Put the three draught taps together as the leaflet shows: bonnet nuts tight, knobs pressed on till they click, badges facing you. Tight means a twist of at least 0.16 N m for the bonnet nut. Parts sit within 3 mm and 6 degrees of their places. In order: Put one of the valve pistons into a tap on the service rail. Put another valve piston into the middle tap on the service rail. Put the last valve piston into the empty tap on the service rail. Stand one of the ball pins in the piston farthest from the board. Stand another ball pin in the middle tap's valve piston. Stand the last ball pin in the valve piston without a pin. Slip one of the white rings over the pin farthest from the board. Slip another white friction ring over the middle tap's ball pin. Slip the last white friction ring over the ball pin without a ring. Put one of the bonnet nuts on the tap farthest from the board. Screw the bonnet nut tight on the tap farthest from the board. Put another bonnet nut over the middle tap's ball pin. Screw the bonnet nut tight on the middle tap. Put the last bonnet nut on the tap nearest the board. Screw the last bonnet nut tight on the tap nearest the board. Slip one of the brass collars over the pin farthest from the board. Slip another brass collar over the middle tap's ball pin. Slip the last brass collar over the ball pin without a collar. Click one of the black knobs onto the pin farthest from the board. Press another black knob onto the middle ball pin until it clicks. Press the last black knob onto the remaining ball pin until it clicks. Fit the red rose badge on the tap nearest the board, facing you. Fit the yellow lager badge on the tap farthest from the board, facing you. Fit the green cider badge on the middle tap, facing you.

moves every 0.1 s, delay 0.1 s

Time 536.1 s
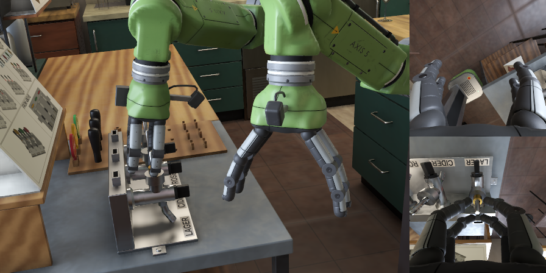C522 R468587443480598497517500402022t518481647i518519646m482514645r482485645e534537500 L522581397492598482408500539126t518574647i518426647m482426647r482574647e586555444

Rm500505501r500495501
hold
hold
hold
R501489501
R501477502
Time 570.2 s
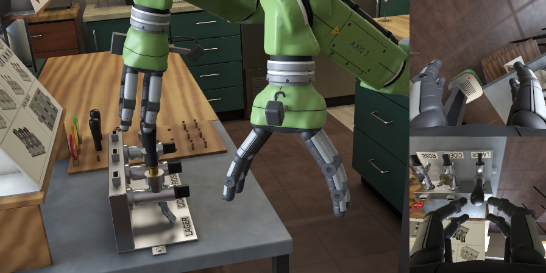C522 R468565443474596502517507402036t518474647i518526646m482526646r482474647e534529496 L522581397492598482408500539126t518574647i518426647m482426647r482574647e586555444

R489486528
R484502540499500499500
R481510546
R480512547
R481513546
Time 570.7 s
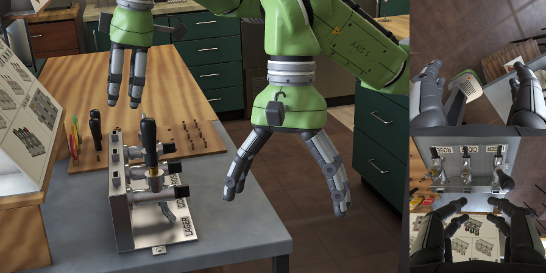C522 R459561461474597501518506402036t518474647i518526646m482526646r482474647e529533507 L522581397492598482408500539126t518574647i518426647m482426647r482574647e586555444

R481514545499501500500
R481514545
R481513546499500500500
R481513547
R481513547499500500500
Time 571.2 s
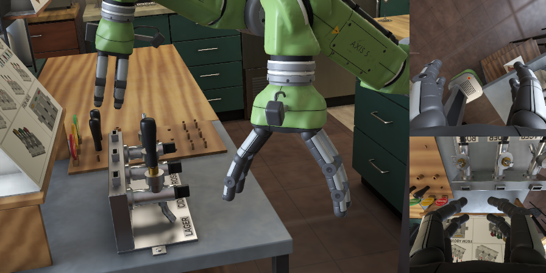C522 R447569486475597499517504402036t518474647i518526646m482526646r482474647e525540521 L522581397492598482408500539126t518574647i518426647m482426647r482574647e586555444

R481513546
R481512546
R481512545499500500500
R482513545
R481513546
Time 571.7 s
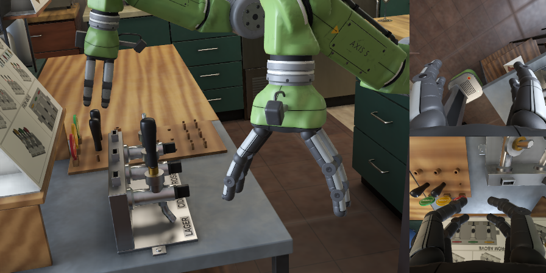C522 R435577511476597498517502402036t518474647i518526646m482526646r482474647e521541533 L522581397492598482408500539126t518574647i518426647m482426647r482574647e586555444

R481513546499500500500
R481513546
R482513544
R485519538499501501500
R489524529
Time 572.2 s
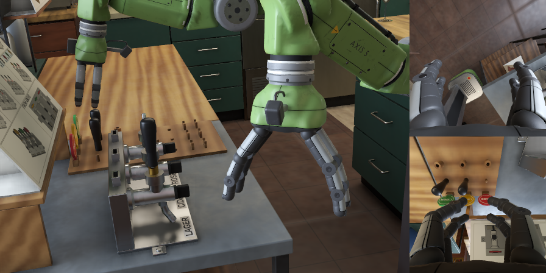C522 R424585535476597496517500402036t518474647i518526646m482526646r482474647e514538545 L522581397492598482408500539126t518574647i518426647m482426647r482574647e586555444

R495522516
R499516505
R501508499
hold
hold
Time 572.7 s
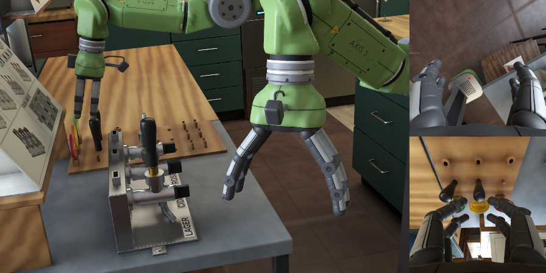C522 R421594541476597496517500401036t518474647i518526646m482526646r482474647e514538547 L522581397492598482408500539126t518574647i518426647m482426647r482574647e586555444

hold
hold
hold
R501507499500499500500
R501514498
R501515498
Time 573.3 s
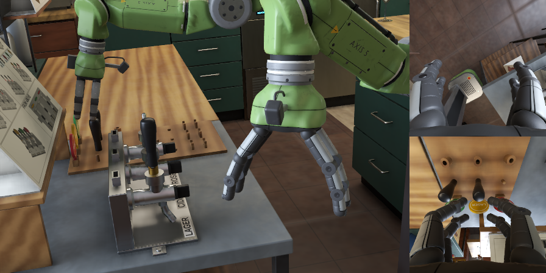C522 R421597540476597496517500402036t518474647i518526646m482526646r482474647e514538546 L522581397492598482408500539126t518574647i518426647m482426647r482574647e586555444

R501512500
R502507500
hold
hold
Rt500504500i500498500m500498500r500503500
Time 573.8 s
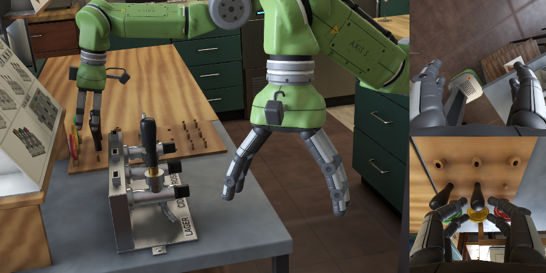C522 R421601540476597496517500402036t518474647i518526646m482526646r482474647e514539546 L522581397492598482408500539126t518574647i518426647m482426647r482574647e586555444

Rt500509500i500492500m500492500r500508500
Rt500502500i500498500m500498500r500502500
Rt500509497i500487496m500487496r500513496
Rt500520491i500472488m500472488r500528487
Rt500530485i500460478m500461478r500540477
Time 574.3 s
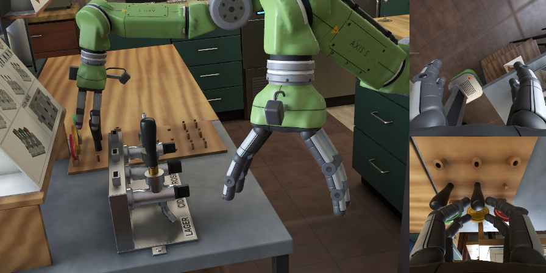C522 R421601540476597496518500402023t518481646i518519645m482515644r482485645e514539546 L522581397492598482408500539126t518574647i518426647m482426647r482574647e586555444

Rt500530484i500460476r500530481
Rt500530484i500460477m500474484r500526484
hold
hold
R501489500
R502477499
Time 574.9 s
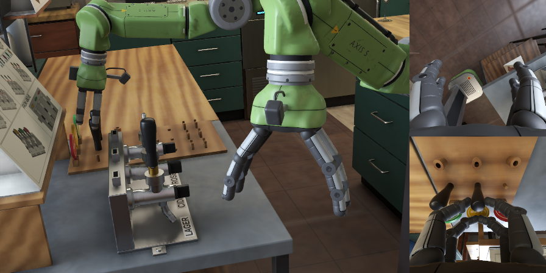C522 R421600540476597496518500402020t519483645i518518645m482505641r482496641e514539546 L522581397492598482408500539126t518574647i518426647m482426647r482574647e586555444

R505467493
R510462485
R517466474
R522473464
R524478459
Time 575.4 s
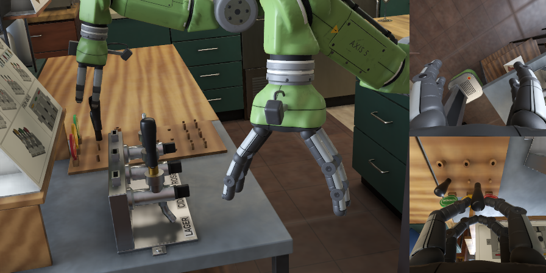C522 R428583529475597496518500402020t519483645i518518645m482505641r482495641e518541541 L522581397492598482408500539126t518574647i518426647m482426647r482574647e586555444

R524479458
R524478459
R524478459
R525478459
R525479459
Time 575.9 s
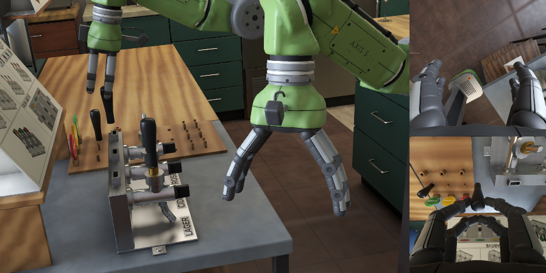C522 R441571507475597496517500402020t519483645i518518645m482505641r482495641e524542531 L522581397492598482408500539126t518574647i518426647m482426647r482574647e586555444

R525478459
R525478459
R524478460
R524479460
R524479460
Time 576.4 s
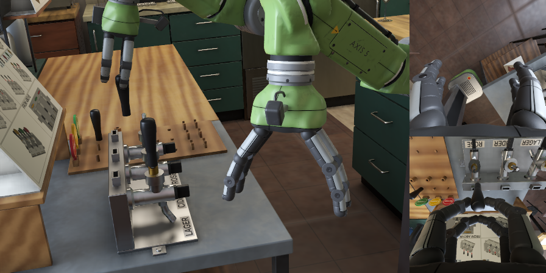C522 R454559484475597496517500402020t519483645i518518645m482505641r482495641e528538519 L522581397492598482408500539126t518574647i518426647m482426647r482574647e586555444

R524481461
R522490466e508490483
R518500473e507497487
R511509485e505505493
R504513495e503507499
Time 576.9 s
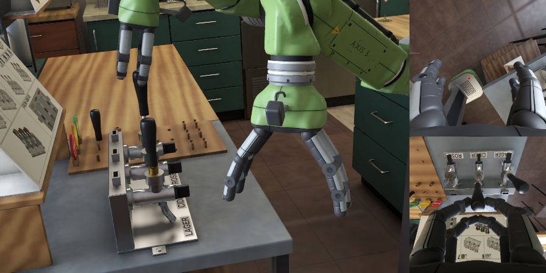C522 R465557468476597496517500402020t519483645i518518645m482505641r482496641e533535511 L522581397492598482408500539126t518574647i518426647m482426647r482574647e586555444

R501508501
hold
hold
hold
R501505501
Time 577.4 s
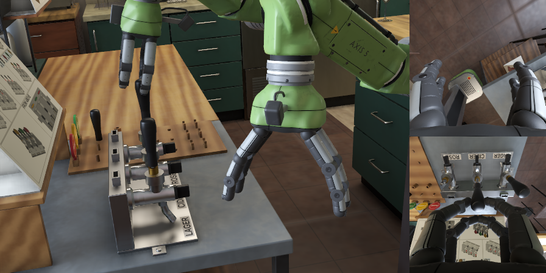C522 R465559468476597496518500402020t519483645i518518645m482505641r482496641e533536511 L522581397492598482408500539126t518574647i518426647m482426647r482574647e586555444

R500511502499500501500
R500512502
R500509502
R501504502
hold
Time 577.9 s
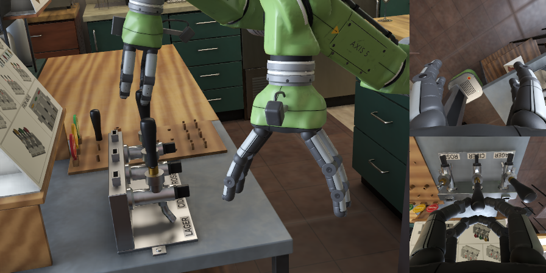C522 R464564468475597495517499402020t519483645i518518645m482505641r482496641e534539512 L522581397492598482408500539126t518574647i518426647m482426647r482574647e586555444

hold
hold
R501506501
R501512501
R501512501
R501509501
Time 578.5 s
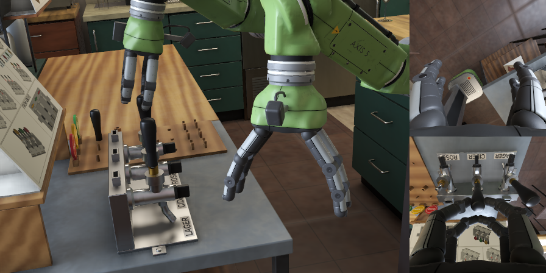C522 R464567468475597495518499402020t519483645i518518645m482505641r482496641e535541513 L522581397492598482408500539126t518574647i518426647m482426647r482574647e586555444

hold
R502502502t500529485i500459476
hold
hold
Rt500522490i500467484m500480488r500520488
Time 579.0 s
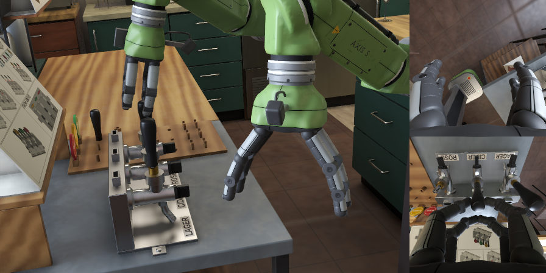C522 R464569468475597495518499402021t519482646i518519645m482506641r482495641e535542513 L522581397492598482408500539126t518574647i518426647m482426647r482574647e586555444

Rt500508498i500488497m500493497r500507497
Rt500499500i500500501m500500501r500500501
Rt500499500i500501500m500501500r500499500
Rt500499499i500501499m500501499r500499499
Rt500498499i500502499m500501499r500498499
Rt500494500i500506500m500508501r500492501
R501499501t500493501i500507501m500513503r500487503
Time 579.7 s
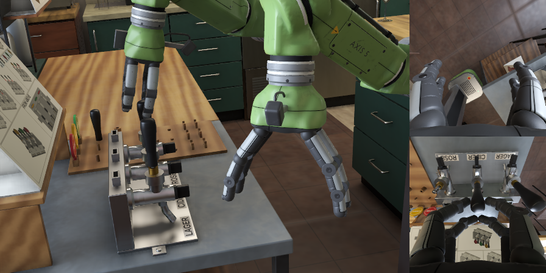C522 R464570468475597495518499402029t519478645i518522645m482510642r482491642e535543513 L522581397492598482408500539126t518574647i518426647m482426647r482574647e586555444

Rt500496501i500504501m500514504r500486504
Ri500501501m500510503r500489503
Rm500506502r500493502
Rm500504501
Rr500498501
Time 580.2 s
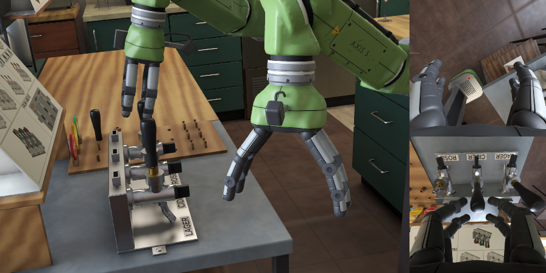C522 R464570468475597495518499402036t519474646i518526647m482525646r482475646e535543513 L522581397492598482408500539126t518574647i518426647m482426647r482574647e586555444

hold
hold
R501489502
R500477503
R498467508
R494465515
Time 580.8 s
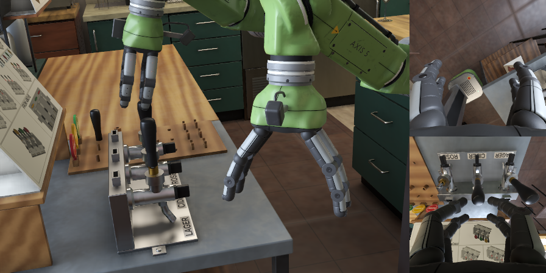C522 R464561469475597495518499402036t519474646i518526647m482526646r482474647e534538513 L522581397492598482408500539126t518574647i518426647m482426647r482574647e586555444

R488480528
R481498541
R478510547
R478515547501500500500
R479516546
